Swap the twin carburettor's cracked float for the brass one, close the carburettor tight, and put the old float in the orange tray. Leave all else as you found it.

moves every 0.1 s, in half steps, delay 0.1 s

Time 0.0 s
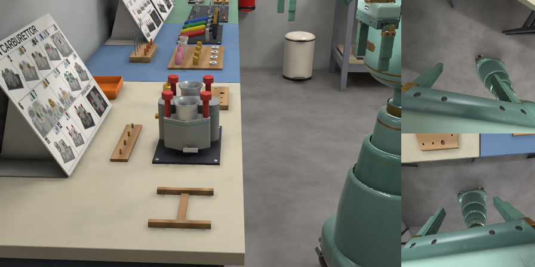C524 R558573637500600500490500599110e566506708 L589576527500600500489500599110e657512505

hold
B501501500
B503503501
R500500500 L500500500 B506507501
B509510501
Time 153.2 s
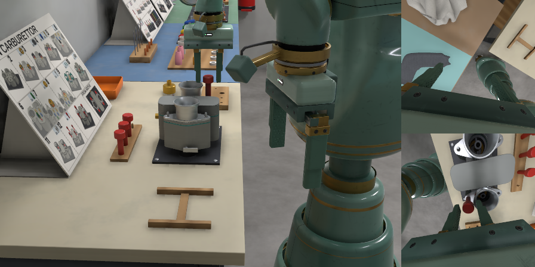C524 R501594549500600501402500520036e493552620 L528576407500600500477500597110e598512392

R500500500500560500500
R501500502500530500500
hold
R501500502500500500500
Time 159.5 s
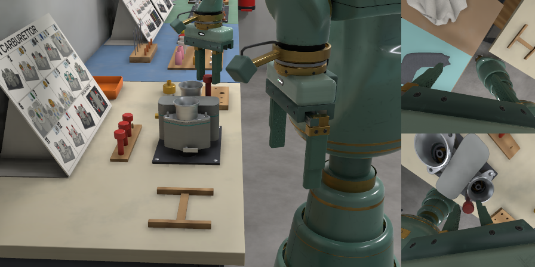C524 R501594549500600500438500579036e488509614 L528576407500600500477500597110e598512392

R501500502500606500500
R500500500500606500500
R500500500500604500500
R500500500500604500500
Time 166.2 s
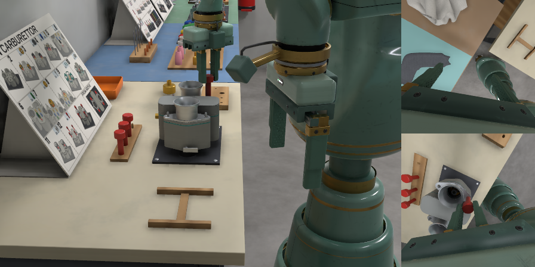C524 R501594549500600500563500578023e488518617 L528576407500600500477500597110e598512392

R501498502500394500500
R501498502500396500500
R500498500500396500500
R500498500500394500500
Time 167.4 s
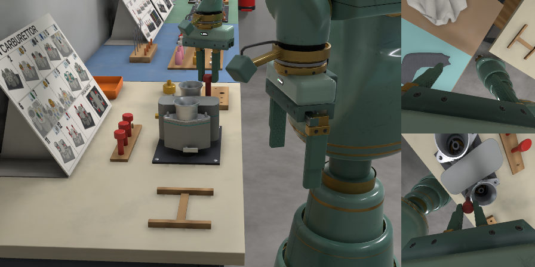C524 R501594550500600501407500537023e488505612 L528576407500600500477500597110e598512392

hold
hold
R502498499500500500515
R502498499500500500513
hold
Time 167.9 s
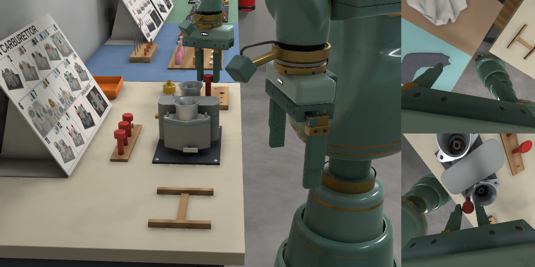C524 R501594549500600501407500537036e488505612 L528576407500600500477500597110e598512392

hold
R500500503500504500500
R501500502500522500500
R500500500500546500500
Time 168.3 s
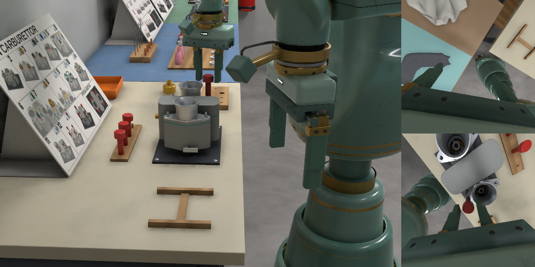C524 R501594549501600501410500543036e488505612 L528576407500600500477500597110e598512392

R500500500500574500500
R500500500498594501500
R501500502500604500500
R501500502500606500500
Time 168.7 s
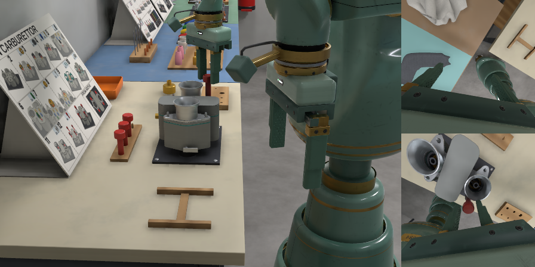C524 R501594550501600500455500589036e488510614 L528576407500600500477500597110e598512392

R500500500500606500500
R500500500500604500500
R503498500500604500500
R500498500500606500500
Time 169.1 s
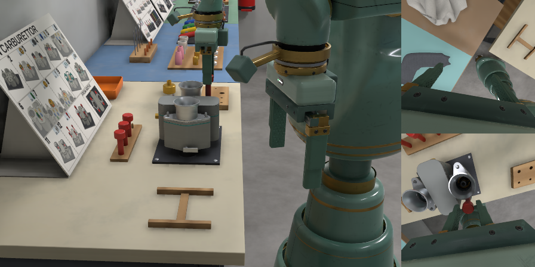C524 R502594549501600500542500591036e488515616 L528576407500600500477500597110e598512392

R500500500500606500500
R501500502500606500500
R503500500500604500500
R500500500501604502500
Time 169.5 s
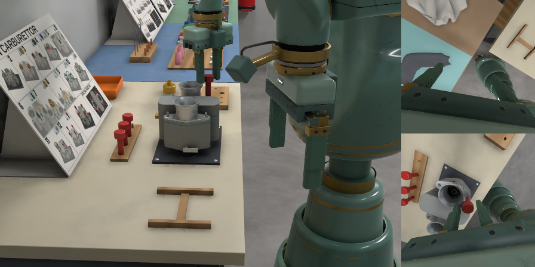C524 R502594549501600500590499543036e488521618 L528576407500600500477500597110e598512392

R500498500501606502500
R500498500498606501500
R500500500498604501500
R500500500500604500500
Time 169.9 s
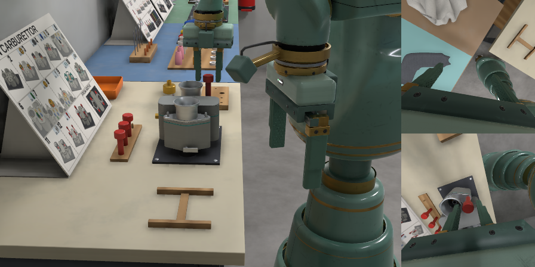C524 R501594549500600499594500465036e488527620 L528576407500600500477500597110e598512392

R500500500500606500500
R502500499500606500500
R503500500500604500500
R501500502500604500500e504522502
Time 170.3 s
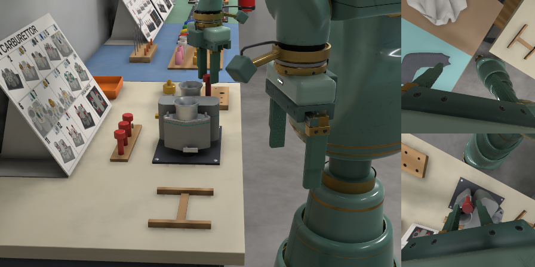C524 R501594549500600500540500408036e489534620 L528576407500600500477500597110e598512392

R500502500500606500500
R502502499500606500500
R502500499500604500500
R500498500500604500500
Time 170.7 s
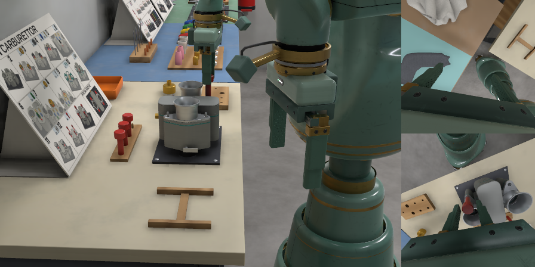C524 R501594549500600500462500407036e490540621 L528576407500600500477500597110e598512392

R501500502500606500500
R501500502500606500500
R501500502500604500500
R500500500502604499500
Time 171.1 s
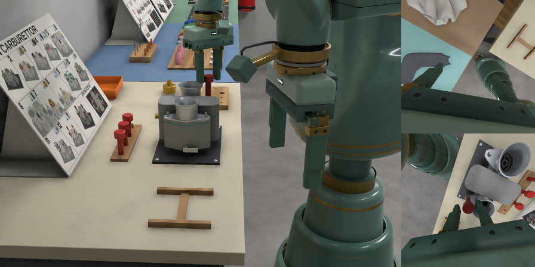C524 R501594549500600500407500462036e491546621 L528576407500600500477500597110e598512392

R500500500502606499500
R500500500500602500500
R501498502500582500500
R503498500500558500500
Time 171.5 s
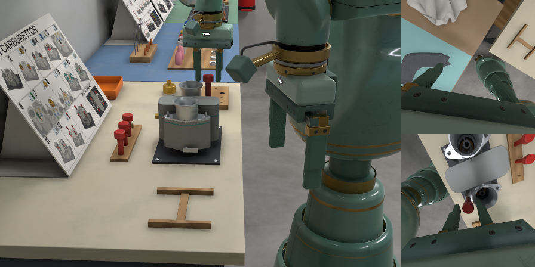C524 R501594550501600500408500539036e493553620 L528576407500600500477500597110e598512392

R502500499501532502500
hold
hold
R500498500500498500493
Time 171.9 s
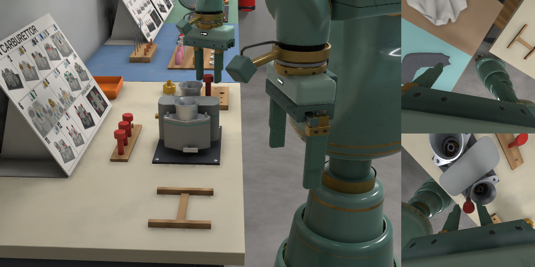C524 R501594549500600501412500547036e493554619 L528576407500600500477500597110e598512392

hold
R501500502500500500493
hold
R503500500500500500493
